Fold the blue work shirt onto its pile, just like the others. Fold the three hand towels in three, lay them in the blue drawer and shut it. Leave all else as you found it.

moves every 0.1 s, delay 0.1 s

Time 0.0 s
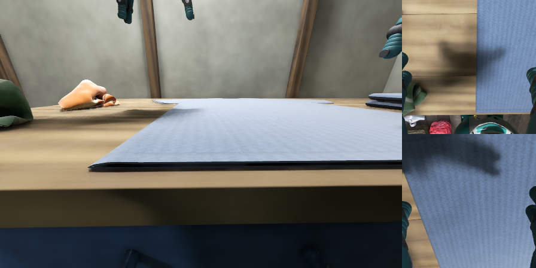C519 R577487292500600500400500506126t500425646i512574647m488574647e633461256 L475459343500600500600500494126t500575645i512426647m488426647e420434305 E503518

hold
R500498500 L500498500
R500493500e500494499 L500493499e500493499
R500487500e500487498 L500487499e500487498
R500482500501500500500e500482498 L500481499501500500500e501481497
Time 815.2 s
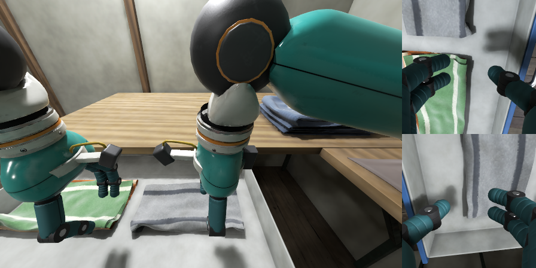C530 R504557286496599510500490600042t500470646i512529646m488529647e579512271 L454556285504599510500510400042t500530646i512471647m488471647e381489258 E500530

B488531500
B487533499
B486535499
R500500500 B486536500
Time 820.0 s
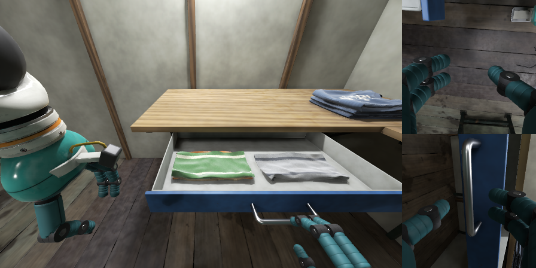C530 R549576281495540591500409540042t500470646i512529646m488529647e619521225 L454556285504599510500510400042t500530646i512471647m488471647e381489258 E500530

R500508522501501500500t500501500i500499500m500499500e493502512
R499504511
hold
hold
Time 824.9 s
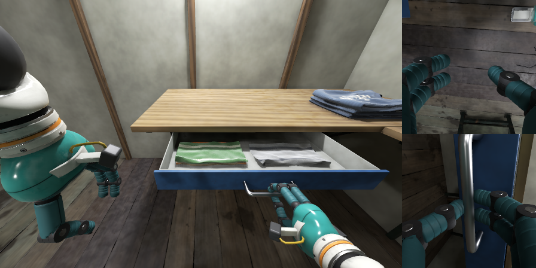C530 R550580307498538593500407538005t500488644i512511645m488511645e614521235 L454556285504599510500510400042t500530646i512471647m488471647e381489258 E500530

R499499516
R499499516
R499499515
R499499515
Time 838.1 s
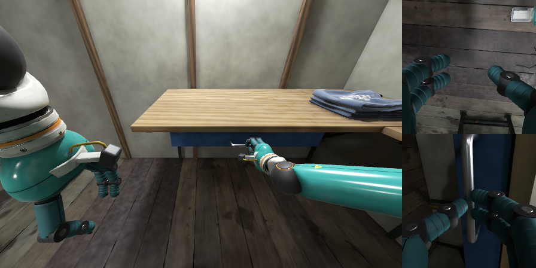C530 R550579359500531595500405531002t500490646i512509647m488509647e593523255 L454556285504599510500510400042t500530646i512471647m488471647e381489258 E500530

hold
R500500502
R500500503
R500500503
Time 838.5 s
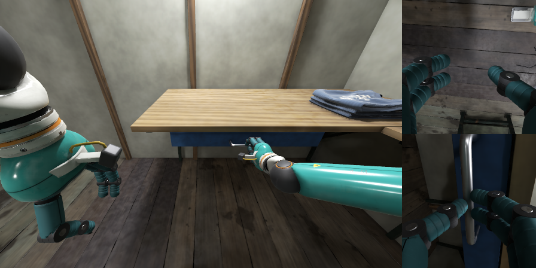C530 R550579360500531595500405531002t500490646i512509647m488509647e592523256 L454556285504599510500510400042t500530646i512471647m488471647e381489258 E500530

R500500503
R500500504t500500499m500500499
R500500504
R500500504
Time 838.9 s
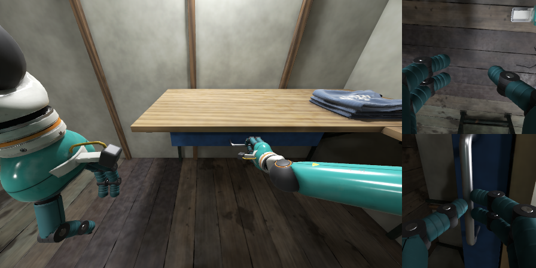C530 R550579361500531595500405531002t500490646i512509647m488509647e592523256 L454556285504599510500510400042t500530646i512471647m488471647e381489258 E500530

R500500504
hold
R500500503
R500500504t500501500i500498500
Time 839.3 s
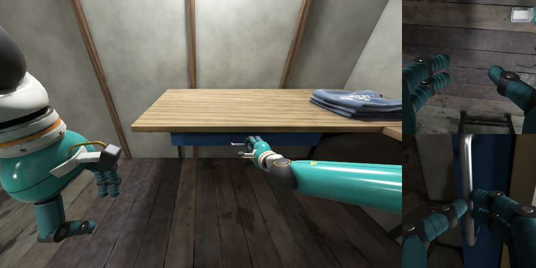C530 R550579362500531595500405531003t500489645i512509647m488509646e591523257 L454556285504599510500510400042t500530646i512471647m488471647e381489258 E500530

R500500504t500504498i500496498m500497499
R500500500
hold
hold
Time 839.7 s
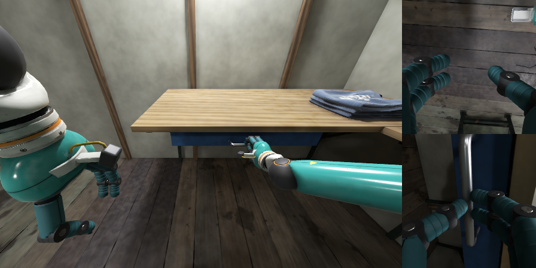C530 R550579362500531595500405531002t500490644i512509646m488509646e591523257 L454556285504599510500510400042t500530646i512471647m488471647e381489258 E500530

hold
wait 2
R500497493t500502500i500498500 Lt500501500i500499500m500499500
R500494483t500501500i500499500m500499500 Lt500504500i500496500m500496500
R501491473499500500500t500494501i500506501m500506501 Lt500505500i500494500m500495500
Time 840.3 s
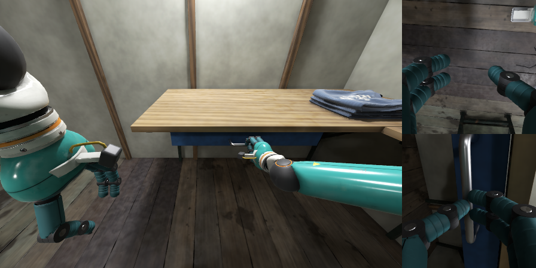C530 R550578360500531595500405531000t500492644i512507645m488507645e592523256 L454556285504599510500510400043t500531646i512471647m488471647e381489258 E500530

R502489467498500500500t500493501i500507501 L500499500t500503500i500496500m500496500
R502487465497501500500t500485501i500515501m500514501e525492487 L500498500t500508500i500492500m500492500
R502487464496501500500t500495501i500505501m500505501e524490488 L500497500t500504500i500496500m500496500
R502487464496500500500t500489500i500511500m500511500e523491487 L500496500t500511500i500489500m500489500
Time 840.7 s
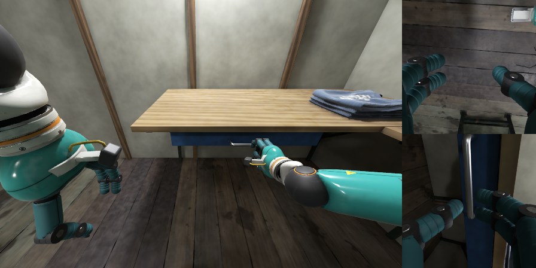C530 R550572345500535594500406535017t500482645i512516646m488516646e602521250 L454556285504599510500510400055t500537646i512464647m488465647e381489258 E500530

R502488464496500500500t500496500i500504500m500504500e521492486 L500497500t500503500i500497500m500496500
R503488465496500500500t500488500i500512500m500512500e519492487 L500497500t500510500i500490500m500489500
R503489467496500500500t500496500i500504500m500504500e517492488 Lt500503500i500496500m500496500
R502493474496500500500t500490500i500511500m500511500e512494490 L500499500t500511500i500489500m500489500
